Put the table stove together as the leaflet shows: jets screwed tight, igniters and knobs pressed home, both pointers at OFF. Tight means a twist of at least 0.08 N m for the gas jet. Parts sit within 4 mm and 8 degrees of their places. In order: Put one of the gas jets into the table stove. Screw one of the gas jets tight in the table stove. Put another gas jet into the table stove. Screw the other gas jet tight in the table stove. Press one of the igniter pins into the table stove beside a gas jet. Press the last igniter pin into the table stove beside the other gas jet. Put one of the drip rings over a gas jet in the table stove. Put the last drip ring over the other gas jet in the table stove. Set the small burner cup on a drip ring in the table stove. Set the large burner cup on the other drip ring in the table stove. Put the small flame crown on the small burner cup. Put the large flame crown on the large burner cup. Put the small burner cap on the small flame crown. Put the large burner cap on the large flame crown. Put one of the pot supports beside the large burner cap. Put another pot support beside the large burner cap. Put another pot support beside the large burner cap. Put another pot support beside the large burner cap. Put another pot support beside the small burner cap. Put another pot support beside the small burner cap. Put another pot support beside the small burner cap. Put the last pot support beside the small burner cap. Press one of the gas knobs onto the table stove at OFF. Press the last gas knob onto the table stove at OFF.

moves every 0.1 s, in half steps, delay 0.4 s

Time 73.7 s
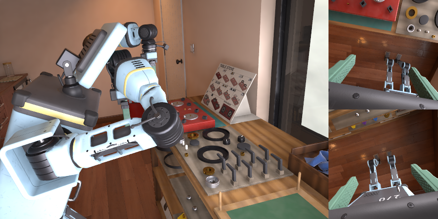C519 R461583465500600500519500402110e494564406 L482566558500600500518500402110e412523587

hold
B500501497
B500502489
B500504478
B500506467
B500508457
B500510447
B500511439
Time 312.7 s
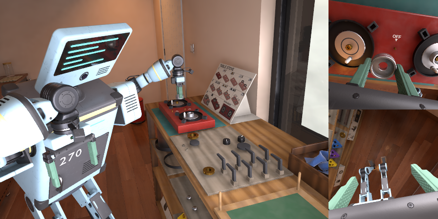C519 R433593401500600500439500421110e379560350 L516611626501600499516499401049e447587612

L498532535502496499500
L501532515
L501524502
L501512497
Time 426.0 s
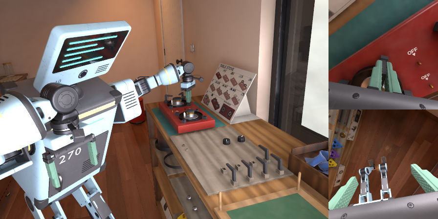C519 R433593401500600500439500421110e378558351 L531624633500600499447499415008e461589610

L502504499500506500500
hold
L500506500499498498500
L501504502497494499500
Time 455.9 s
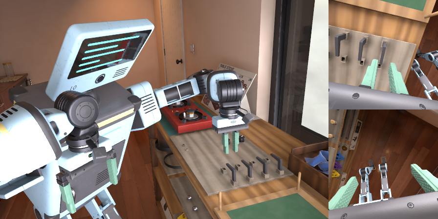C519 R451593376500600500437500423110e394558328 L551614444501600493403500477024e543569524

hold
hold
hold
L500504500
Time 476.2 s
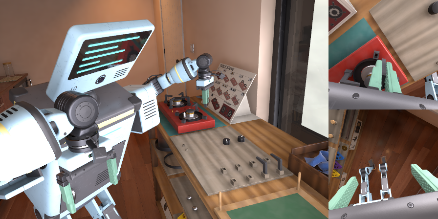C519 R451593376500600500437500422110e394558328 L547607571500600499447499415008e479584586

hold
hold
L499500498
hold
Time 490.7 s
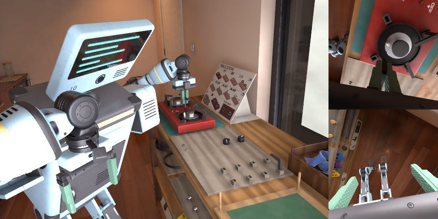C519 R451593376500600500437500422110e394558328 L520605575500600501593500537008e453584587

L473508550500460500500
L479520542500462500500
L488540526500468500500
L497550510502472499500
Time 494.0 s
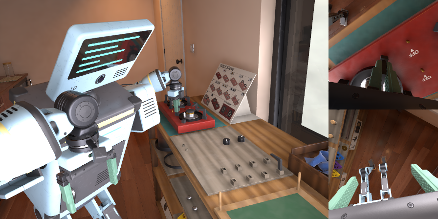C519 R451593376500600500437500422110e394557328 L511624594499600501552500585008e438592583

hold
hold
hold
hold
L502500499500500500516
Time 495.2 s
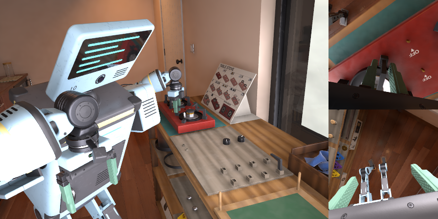C519 R451593376500600500437500422110e394557328 L511624594500600501552500585024e438592583

L505436490500508500500
L512426479500516500500
L520440465500526500500
L527464456500534500500
L528482454500538500500
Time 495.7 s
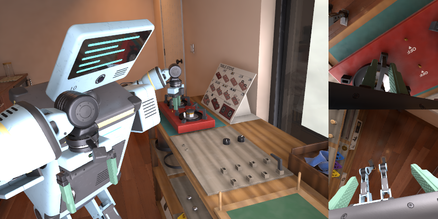C519 R451593376500600500437500422110e394557328 L511616593500600501554500584024e440588584

L527488452500540500500
L528494454500540500500
L530498453501538502500
L532502453501538502500
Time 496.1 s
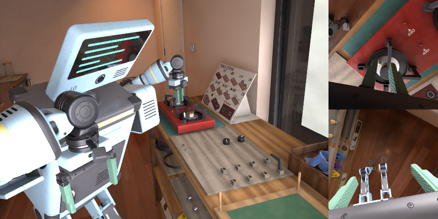C519 R451593376500600500437500422110e394557328 L516606584500600501572499569024e446584586

L531502451500538500500
L531500449500538500500
L531500449500538500500
L531500451500538500500
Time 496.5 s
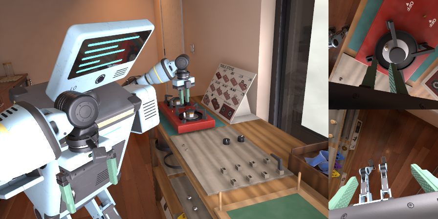C519 R451593376500600500437500422110e394557328 L523606574500600502589500545024e454583587

L530502453500538500500
L531502451500540500500
L531502451500540500500
L533502450500538500500
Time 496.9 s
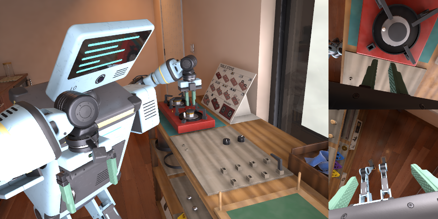C519 R451593376500600500437500422110e394557328 L529606563500600502598500518024e464583588

L531502451500538500500
L531502451500538500500
L529502451500538500500
L529502451500538500500
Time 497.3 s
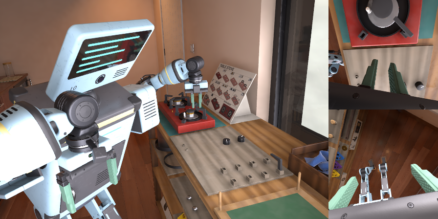C519 R451593376500600500437500422110e394557328 L535606554500600502600500492024e472582587

L531502451500538500500e558512484
L531500451502538499500
L531500451501538497500
L529502451499538498500
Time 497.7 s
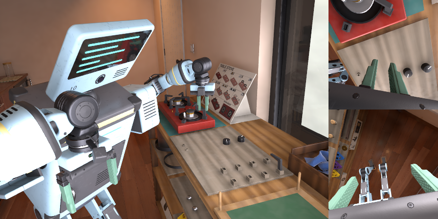C519 R451593376500600500437500422110e394557328 L542607542501600502592500461024e486582585

L529502451500538500500e551508477
L530502453500540500500
L532502453500540500500
L531502451500538500500
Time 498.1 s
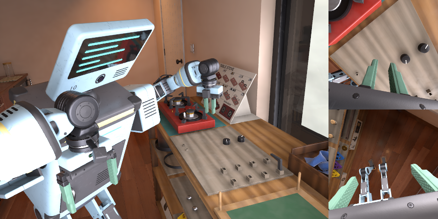C519 R451593376500600500437500422110e394557328 L549607532502600502577500437024e498583580

L531502449499538498500
L531502451499538498500
L531502451501538497500
L531502451501538497500
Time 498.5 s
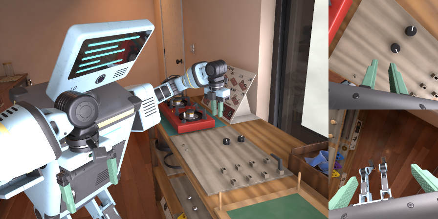C519 R451593376500600500437500422110e394557328 L556607521503600502556500417024e509583574

L529504451500538500500
L530504453500538500500
L533502454499538498500
L532500453499538498500
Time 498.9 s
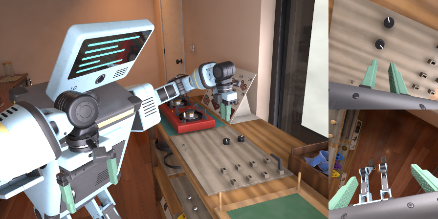C519 R451593376500600500437500422110e394557328 L562608510504600501530500405024e518581568

Re501500502 L531500451499538498500e532482463
L529500449499540498500
L529498449499540498500
L529502449500538500500
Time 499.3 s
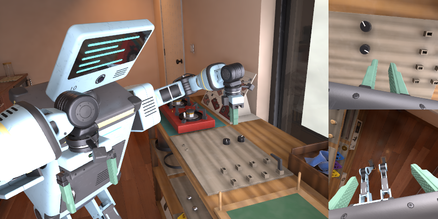C519 R451593376500600500437500422110e394557328 L569608500505600500502500400024e525579560

L531502451500538500500
L531504451499538498500
L529502449499538498500e521480458
L527502450499538498500
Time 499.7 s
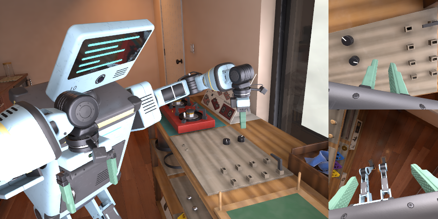C519 R451593376500600500437500422110e394557328 L575608489505600498472500404024e531575551

L529500451499538498500
L529502451499538498500
L531500451499538498500
L531502451500538500500
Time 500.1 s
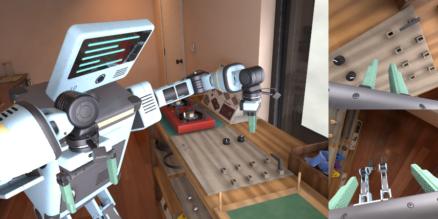C519 R451593376500600500437500422110e394557328 L581609480505600497449500414024e536572544

L531502451500538500500
L531502451497538499500
L531504451497540499500
L528518454499540498500
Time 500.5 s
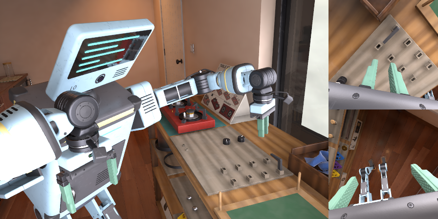C519 R451593376500600500437500422110e394557328 L588609468504600495425500434024e541569531

L524534460499536498500
L515552476499528498500
L505562490497520499500
L501552497497514499500
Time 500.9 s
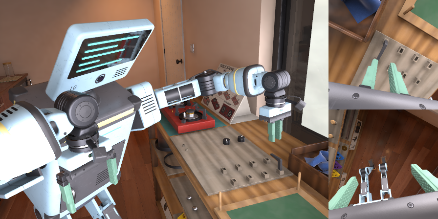C519 R451593376500600500437500422110e394557328 L595611458502600493409499459024e544568519

L499532498499508498500
L499514498
L500504500500500500500
hold
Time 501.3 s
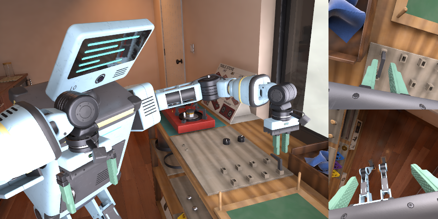C519 R451593376500600500437500422110e394557328 L597622454502600492403500475024e545572516

L500500500
hold
L500506500
L500510500
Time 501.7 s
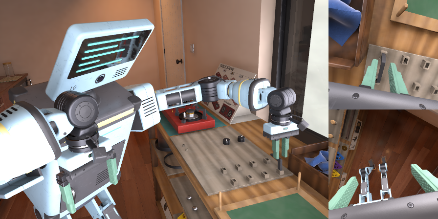C519 R451593376500600500437500422110e394557328 L597624454502600492403500476024e545572516

L501520497e499498498
L501526497
L499530498e501498497
L497532499
L499526498
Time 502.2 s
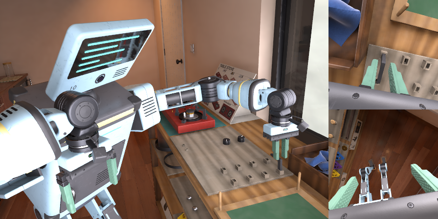C519 R451593376500600500437500422110e394557328 L597626454502600492403500476024e545573516

L500520500
L500514500
L500508500
Le501494497
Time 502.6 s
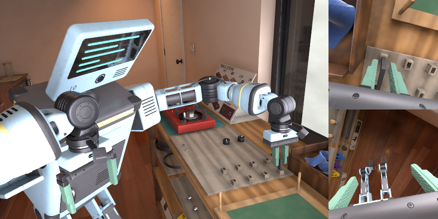C519 R451593376500600500437500423110e394557328 L597632453502600492403500476024e545573516

hold
hold
hold
hold
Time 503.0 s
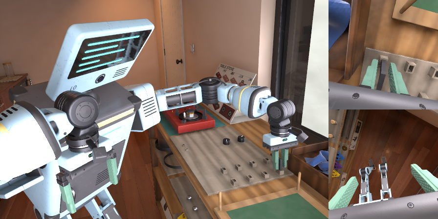C519 R451593376500600500437500422110e394558328 L597635453502600492403500476024e545573516

L500498500500500500476
hold
hold
hold
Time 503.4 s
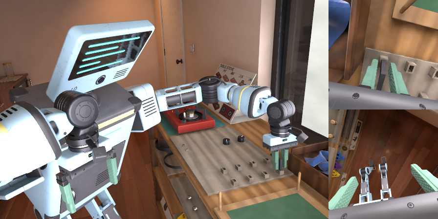C519 R451593376500600500437500423110e394558328 L597635453502600492403500476024e545573516

hold
hold
L499480503
L498456507
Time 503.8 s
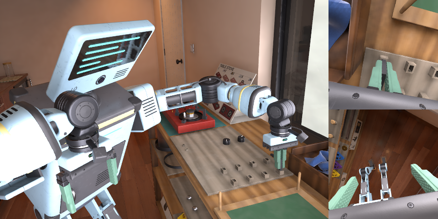C519 R451593376500600500437500422110e394558328 L597634453502600492403500476008e545573516

L492430518501504502500
L483416529503508501500
L475412538504510501500
L468420547504512501500
L461434556505512502500
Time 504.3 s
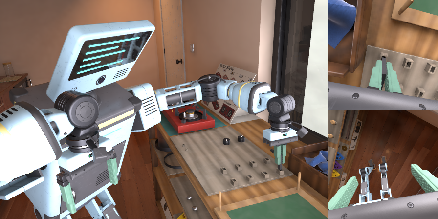C519 R451593376500600500437500422110e394558328 L596626455501600492403500477008e544570517

L455450565505514502500
L447472572503516501500
L443492578501516502500e471526585
L442500580501516502500
